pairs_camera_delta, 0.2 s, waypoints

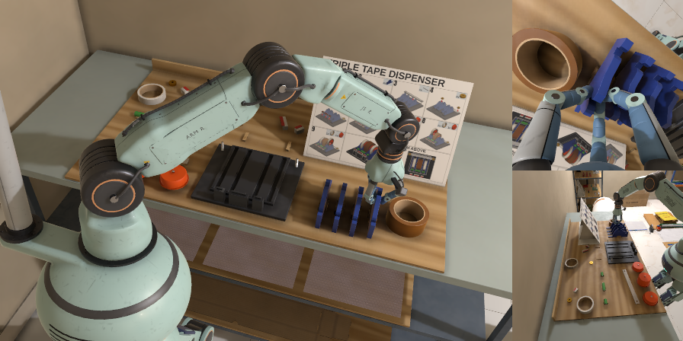R 314 73 1316, -4 73 69, -96 -22 18, 6, tips 0 -15 145, 6 7 143, -6 7 143. Base. Camera 1035, 3 -72 -69

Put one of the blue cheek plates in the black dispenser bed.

position x=+0 y=-25 z=-22 grip=+10 thumb thumb_x=+0 thumb_y=+27 thumb_z=-17 index index_x=-17 index_y=-20 index_z=-17 middle middle_x=+17 middle_y=-20 middle_z=-18 | base forward=+0 left=+0 turn_left=+0.0
